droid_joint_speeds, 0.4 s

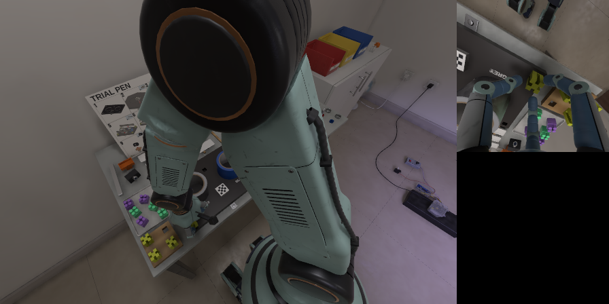R joints -27 16 140 -20 18 -43, 258 134 71, 1 -4 -100, 1 100 -4, 42, tips 0 -29 146, 25 14 146, -25 14 146. Torso joints 270. Base. Camera 31 163 710, 46 -38 -80, -63 -78 0

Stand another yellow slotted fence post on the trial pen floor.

[-0.35, -0.12, -0.19, 0.27, 0.31, 0.07, 0.70, 0.000, 0.000, 0.000, 0.000, 0.000, 0.000, 0.000, 0.000, 0.000, 0.000, 0.000, 0.000, 0.000]
